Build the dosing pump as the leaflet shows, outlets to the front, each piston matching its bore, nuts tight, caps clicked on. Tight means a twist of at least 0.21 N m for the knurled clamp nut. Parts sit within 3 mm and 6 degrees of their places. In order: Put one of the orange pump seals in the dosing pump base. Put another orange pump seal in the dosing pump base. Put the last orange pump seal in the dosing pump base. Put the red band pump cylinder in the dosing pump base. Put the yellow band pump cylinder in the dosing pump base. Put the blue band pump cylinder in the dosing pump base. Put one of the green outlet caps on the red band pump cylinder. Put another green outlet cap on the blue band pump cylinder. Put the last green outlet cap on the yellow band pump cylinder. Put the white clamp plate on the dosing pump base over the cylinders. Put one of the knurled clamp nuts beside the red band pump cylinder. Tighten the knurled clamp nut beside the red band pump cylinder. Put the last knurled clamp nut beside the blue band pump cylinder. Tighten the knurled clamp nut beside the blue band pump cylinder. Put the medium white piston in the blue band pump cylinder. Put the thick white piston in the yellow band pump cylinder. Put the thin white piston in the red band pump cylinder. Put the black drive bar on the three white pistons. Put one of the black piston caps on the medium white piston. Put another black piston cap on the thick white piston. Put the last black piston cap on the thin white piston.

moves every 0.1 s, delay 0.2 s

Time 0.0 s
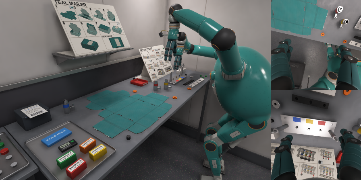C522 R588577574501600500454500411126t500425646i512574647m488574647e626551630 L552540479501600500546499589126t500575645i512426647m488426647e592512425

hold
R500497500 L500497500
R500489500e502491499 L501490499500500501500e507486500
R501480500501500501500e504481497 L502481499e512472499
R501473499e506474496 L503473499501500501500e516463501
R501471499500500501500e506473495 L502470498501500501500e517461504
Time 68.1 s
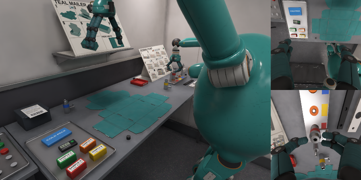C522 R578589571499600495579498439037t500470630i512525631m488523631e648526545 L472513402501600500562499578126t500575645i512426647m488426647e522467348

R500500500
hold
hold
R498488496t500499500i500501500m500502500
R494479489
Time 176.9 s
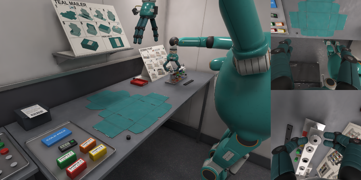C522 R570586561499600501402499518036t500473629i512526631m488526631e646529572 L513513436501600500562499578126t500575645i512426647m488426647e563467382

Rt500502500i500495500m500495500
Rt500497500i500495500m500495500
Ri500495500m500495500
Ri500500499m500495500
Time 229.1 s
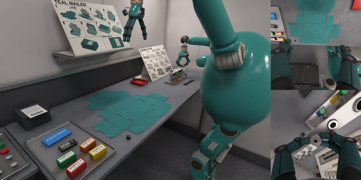C522 R605586605501600500403501476019t500479629i512516630m488515630e679533598 L500513456501600500563499578126t500575645i512426647m488426647e550466402

R500500501500501500500t500503499i500497499m500497499
Rt500499500i500501500m500501500
R500500500500498500500t500498500i500502500m500502500
R500501500500492499500t500497500i500503500m500503500
R500501500499474499500t500496500i500504500m500504500
R500500500499456499500t500493501i500509500m500510500
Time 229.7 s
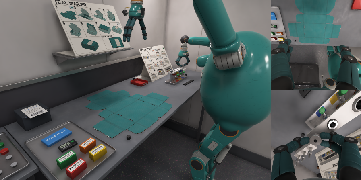C522 R605586605501600500403501475023t500477630i512517631m488517631e679533598 L500513456501600500563499578126t500575645i512426647m488426647e550466402

R501499500499447500500t500496500m500508500 L500500500
R500500500498446499500t500499500i500505500
R500500500498446499500t500501499
R500500500498446499500
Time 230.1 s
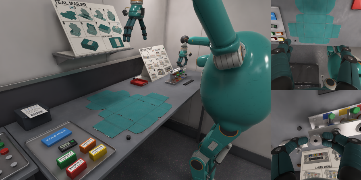C522 R605586606501600501431502427036t500471630i512525631m488525631e679533598 L500513456501600500563499578126t500575645i512426647m488426647e550466402

R500500500498446499500
R500500500498445499500
R500500500498445499500
R500500500499446499500
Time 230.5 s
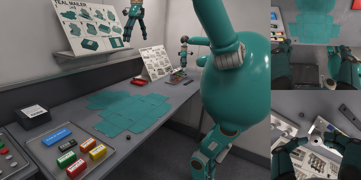C522 R605586606502600500495501400037t500472629i512526631m488527631e679532598 L500513456501600500563499578126t500575645i512426647m488426647e550466402

R500500500499446500500
R500500500498446499500
R501500500498446499500
R500500500498445499500
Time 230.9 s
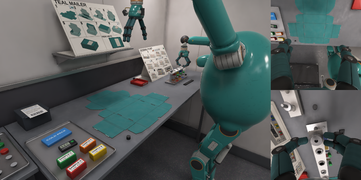C522 R605586606502600501569499428037t500472629i512526631m488527631e679532598 L500513456501600500563499578126t500575645i512426647m488426647e550466402

R500500500498445499500
R500500499498446499500
R500500500498446499500
R500500500499446500500
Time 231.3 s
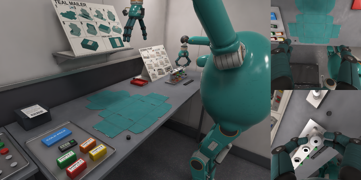C522 R605586606502600500599498511037t500472629i512526631m488527631e679531598 L500513456501600500563499578126t500575645i512426647m488426647e550466402

R500500500498446500500
R500500500498445499500
R499500500498445499500
R499500500499446499500
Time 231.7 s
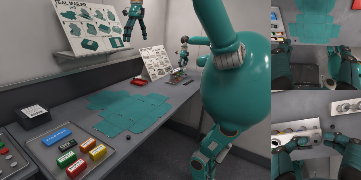C522 R605586605502600501568498573037t500472629i512526631m488527631e679531598 L500513456501600500563499578126t500575645i512426647m488426647e550466402

R500500500499446499500
R500500500498446499500
R500500500498446499500
R500500500498446499500
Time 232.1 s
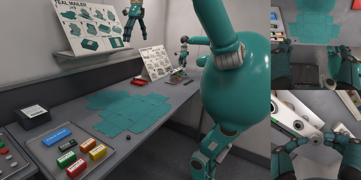C522 R605586606502600501483499599037t500472629i512526631m488527631e679531598 L500513456501600500563499578126t500575645i512426647m488426647e550466402

R500500500498445499500
R500500500498449499500t500505500i500496500m500495499
R500500500499465500500t500506500i500495500
R500500500499483500500i500495500m500495500
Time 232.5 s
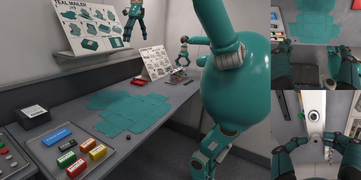C522 R605586605502600501417501555037t500472629i512526631m488527631e679530598 L500513456501600500563499578126t500575645i512426647m488426647e550466402

R501500500500494500500i500495500m500495500
R500500501500498500500t500497500i500495500m500495500
Ri500495500m500495500
R500500500i500495500m500495500
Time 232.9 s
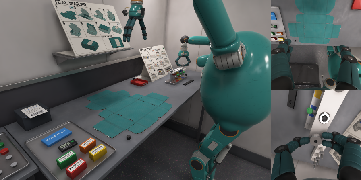C522 R605586605502600501403501524027t500477629i512521631m488521631e679530598 L500513456501600500563499578126t500575645i512426647m488426647e550466402

R500500500500501500500i500500499m500495500
R501500500500505500500t500502500i500499500m500499500
R501500500501512500500t500509497i500495497m500496497
R501500500501529500500t500515494i500489495m500491495
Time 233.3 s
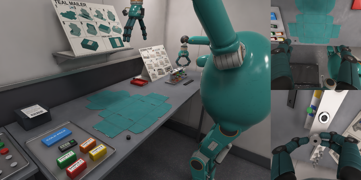C522 R605586606501600501403501524026t500474629i512517631m488516631e679530598 L500513456501600500563499578126t500575645i512426647m488426647e550466402

R501500500501545501500t500518491i500485492m500486492
R500500500502552501500t500513493i500488494m500488494
R500500500502553501500t500515493i500486494m500486494e500497501
R500499500502553501500t500516492i500485493m500485493
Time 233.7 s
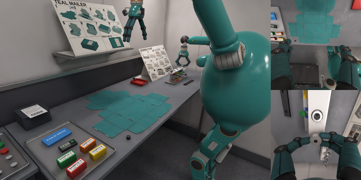C522 R605586606502600500421501561020t500479628i512516630m488516630e679531598 L500513456501600500563499578126t500575645i512426647m488426647e550466402

R500500500501554501500
R500500500501554501500
R500500500502553501500t500516491
R500500500502553501500
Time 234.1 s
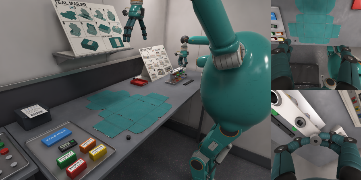C522 R605586606502600501478500598019t500479629i512516630m488515631e679530598 L500513456501600500563499578126t500575645i512426647m488426647e550467402

R499500500502554501500
R499500500502554501500
R500500500502554501500
R500500501502553501500
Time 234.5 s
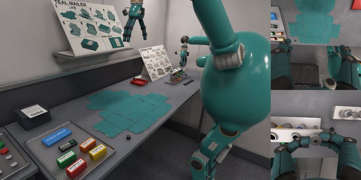C522 R605586605502600501563499578019t500480628i512516631m488515631e679531598 L500513456501600500563499578126t500575645i512426647m488426647e550467402

R500500501501553500500
R500500501501554501500
R499500501502554501500
R500500501502554500500
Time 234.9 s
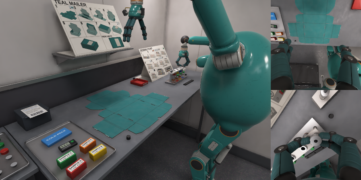C522 R605587605502600500600498509019t500480628i512516631m488515631e679531598 L500513456501600500563499578126t500575645i512426647m488426647e550467402

R500500501502554500500
R500500501502553501500
R500500501502553501500
R500500501501554501500
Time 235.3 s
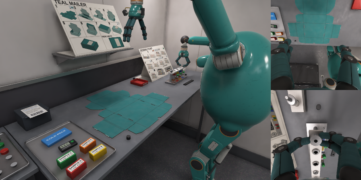C522 R605587605502600501582499442019t500480628i512516631m488516631e679532598 L500513456501600500563499578126t500575645i512426647m488426647e550467402

R500500501501554501500
R500500501502554501500e500498500
R500500501502554500500
R500500501502553500500
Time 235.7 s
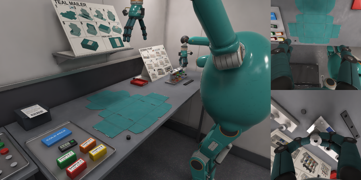C522 R605587605501600500506500400019t500480629i512516631m488516631e679533598 L500513456501600500563499578126t500575645i512426647m488426647e550467402

R500500501502553501500
R500500500502554501500
R501500500501551501500
R500500500501537501500
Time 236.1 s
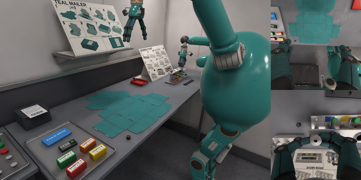C522 R605587605502600501433502426019t500479629i512516631m488515631e679533598 L500513456501600500563499578126t500575645i512426647m488426647e550467402

R500500500501521500500
R500500500500509500500
R500500500500503500500
hold
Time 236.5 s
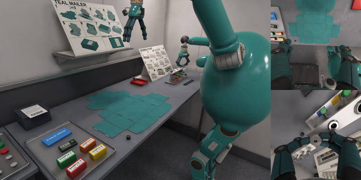C522 R605587606501600501404501471019t500479629i512516631m488515631e679533598 L500513456501600500563499578126t500575645i512426647m488426647e550467402

hold
R500500500500501499500t500512494i500488494m500489495
Rt500504498i500496498m500496498
R500500500500498500500t500499500i500501500m500501500
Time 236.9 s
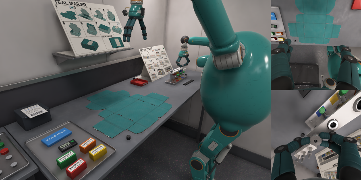C522 R605587606501600501403501476019t500479629i512516631m488515631e679533598 L500513456501600500563499578126t500575645i512426647m488426647e550467402

R501500499500492500500t500498500i500502500m500502500
R501501499499474499500t500497500i500503500m500503500
R500501500498456499500t500496500i500504500m500504500
R500500500498447499500t500492501i500509500m500510500
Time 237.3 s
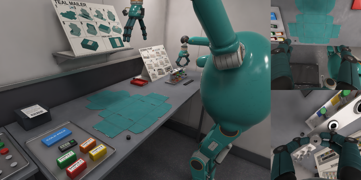C522 R605587605502600501406502467024t500477629i512518631m488517631e679533598 L500513456501600500563499578126t500575645i512426647m488426647e550467402

R500499500499446499500t500495500
R500500500499445500500t500499500i500505500m500506500
R500500500498445499500
R500500500498446499500
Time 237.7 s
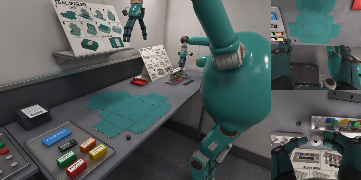C522 R605587605502600501456502410038t500471630i512526631m488526631e679533598 L500513456501600500563499578126t500575645i512426647m488426647e550467402

R500500500498446499500m500499500
R501500500498446499500
R500500500498445499500
R500500500499445499500
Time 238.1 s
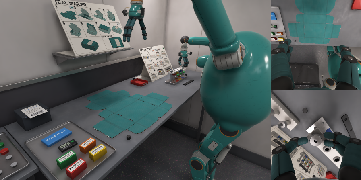C522 R605587605502600500535500406037t500472630i512526631m488527631e679532598 L500513456501600500563499578126t500575645i512426647m488426647e550467402

R500500500499446499500
R500500500498446499500
R500500500498446499500
R500500500498445499500
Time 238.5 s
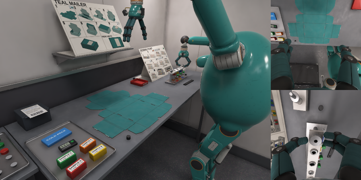C522 R605587605502600501592499461037t500472630i512526631m488526631e679532598 L500513456501600500563499578126t500575645i512426647m488426647e550467402

R500500500498445499500
R500500500498446500500
R499500500498446500500
R500500500498446499500
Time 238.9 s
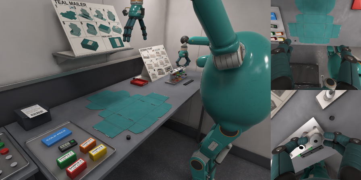C522 R605587605502600501591498541037t500472630i512526631m488526631e679531598 L500513456501600500563499578126t500575645i512426647m488426647e550467402

R500500500499446499500
R500500500499445499500
R500500500498445499500
R500500500498446499500
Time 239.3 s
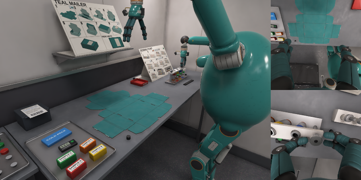C522 R605587605502600501533499594037t500472630i512526631m488526631e679531598 L500513456501600500563499578126t500575645i512426647m488426647e550467402

R500500500498446499500
R500500500498445499500
R500500500498445499500
R500500500498446499500
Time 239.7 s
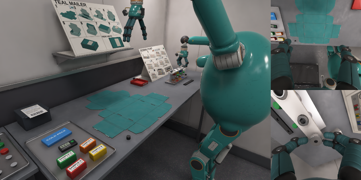C522 R605587605502600501454500589037t500472630i512526631m488526631e679531598 L500513456501600500563499578126t500575645i512426647m488426647e550467402

R500500500498449499500t500504500i500495500m500495500
R500500500499465500500t500505500
R500500500500483500500i500494500m500494500
R500500500500494500500t500503500i500494500m500494500
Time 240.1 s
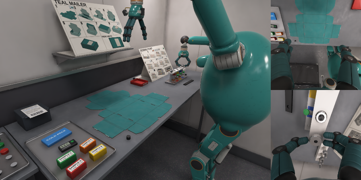C522 R605587605502600501408502539036t500473630i512526631m488525631e679531598 L500513456501600500563499578126t500575645i512426647m488426647e550467402

R500500500t500502500i500494500m500494500
Rt500503500i500494500m500494500
Rt500498500i500494500m500499500
Rt500503498i500497498m500496498
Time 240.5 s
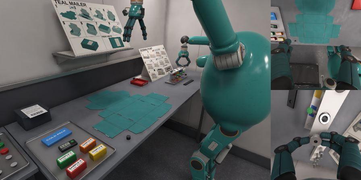C522 R605587605501600501403501524023t500477630i512517631m488518632e679530598 L500513456501600500563499578126t500575645i512426647m488426647e550467402

R501500500500505500500t500510494i500492495m500491495
R501500500500512500500t500517490i500488492m500486492
R501500500501529500500t500515492m500487493
R500499500502545501500t500515492i500487493m500486493
R500499500502552501500t500516492i500486493m500485493e501497500
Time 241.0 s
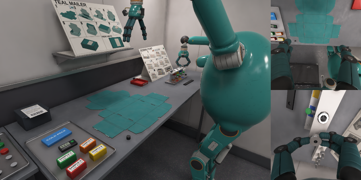C522 R605587605502600500405501532020t500479628i512516630m488516630e679531598 L500513456501600500563499578126t500575645i512426647m488426647e550467402

R500499500501553501500
R501499500501553501500
R501500500502553501500i500485493m500484492
R501500500502554501500
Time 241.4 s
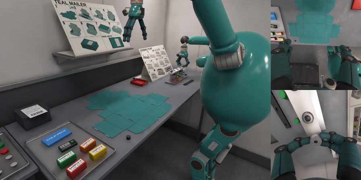C522 R605587605502600501450500587019t500480629i512516630m488516631e679530598 L500513456501600500563499578126t500575645i512426647m488426647e550467402

R500500500502554501500
R500500499502553501500
R500500499502553501500
R500500499501554501500
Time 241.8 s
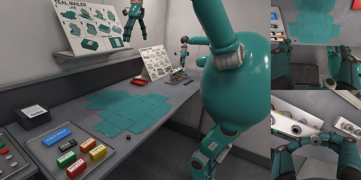C522 R605587606502600501527499596019t500480629i512515631m488516631e679531598 L500513456501600500563499578126t500575645i512426647m488426647e550467402

R500500499501554501500
R500500499502553501500
R500500499502553501500
R500500499502553501500
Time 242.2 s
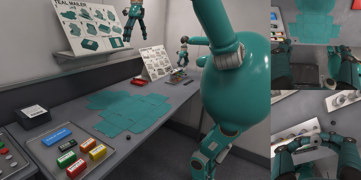C522 R605587606502600500588499547019t500480629i512515631m488516631e679531598 L500513456501600500563499578126t500575645i512426647m488426647e550467402

R500500499501553501500
R500500499501554501500
R500500499502554500500e499498500
R500500499502553500500
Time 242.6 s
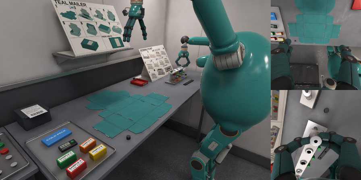C522 R605587606501600501595499470019t500480629i512515631m488516631e679532598 L500513456501600500563499578126t500575645i512426647m488426647e550467402

R500500500502553501500
R499500500502554501500
R499500500502554501500
R500500500502554501500
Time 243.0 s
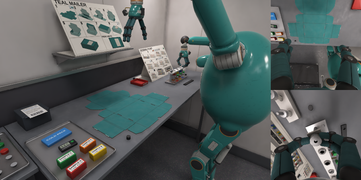C522 R605587605502600501545500411019t500480629i512515631m488516631e679532598 L500513456501600500563499578126t500575645i512426647m488426647e550467402

R500500500502553501500
R500500500501553501500
R500500500501554501500
R500500500502554500500
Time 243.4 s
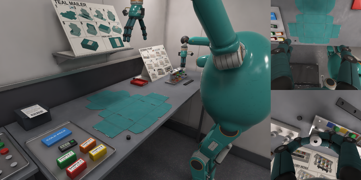C522 R605587605501600501467501406019t500479629i512515631m488516631e679533598 L500513456501600500563499578126t500575645i512426647m488426647e550467402

R500500500502551500500
R500500500501537500500i500485491
R500500500501521500500
R500500500501509500500
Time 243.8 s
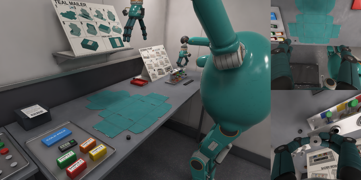C522 R605587605502600500410502456019t500479629i512515631m488516631e679533598 L500513456501600500563499578126t500575645i512426647m488426647e550467402

R500500500500503500500
hold
R500500500500500500500
Rt500513493i500489494m500488494
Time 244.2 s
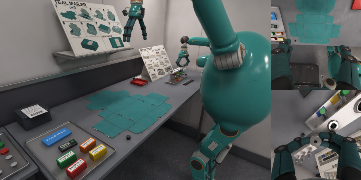C522 R605587605502600501403502475019t500479629i512515631m488516631e679534598 L500513456501600500563499578126t500575645i512426647m488426647e550467402

R500500500500501500500t500505498i500496498m500496498
Rt500499500i500501500m500501500
R501500501500498500500t500498500i500502500m500502500
R501500501500492500500t500497500i500503500m500503500
R501500501499474499500t500496500i500503500m500504500
